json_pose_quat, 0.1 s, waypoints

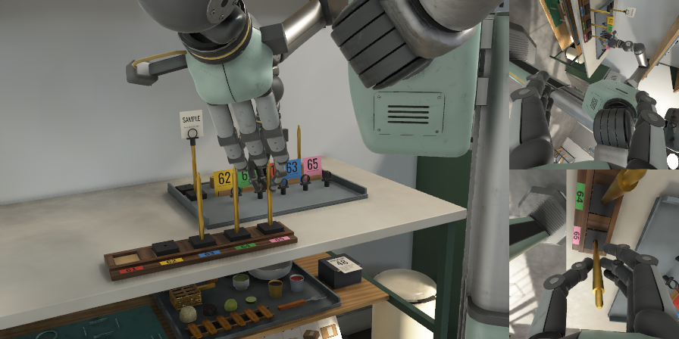R 382 -263 143, 0 0 -100, 84 -55 0, 7, tips 0 -9 145, 23 22 146, 0 16 145, -23 22 147. L 205 366 450, 11 -87 -47, 24 -44 87, 126, tips 0 76 145, 23 -74 147, 0 -74 147, -23 -74 147. Base. Camera 14 924 527, 31 -91 -27, -95 -32 -3
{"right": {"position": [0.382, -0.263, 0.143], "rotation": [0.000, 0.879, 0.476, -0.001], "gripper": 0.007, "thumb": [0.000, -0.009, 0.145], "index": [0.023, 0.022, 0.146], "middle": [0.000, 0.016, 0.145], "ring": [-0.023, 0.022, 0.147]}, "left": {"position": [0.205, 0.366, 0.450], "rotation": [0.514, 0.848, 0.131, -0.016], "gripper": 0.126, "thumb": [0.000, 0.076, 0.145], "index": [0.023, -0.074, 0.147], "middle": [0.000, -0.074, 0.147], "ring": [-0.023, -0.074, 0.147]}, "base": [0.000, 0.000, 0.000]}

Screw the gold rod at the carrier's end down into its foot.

{"right": {"position": [0.382, -0.262, 0.143], "rotation": [0.003, 0.914, 0.406, 0.002], "gripper": 0.000, "thumb": [0.000, 0.000, 0.140], "index": [0.023, 0.022, 0.147], "middle": [0.000, 0.005, 0.141]}, "left": {"rotation": [0.508, 0.851, 0.133, -0.014]}}
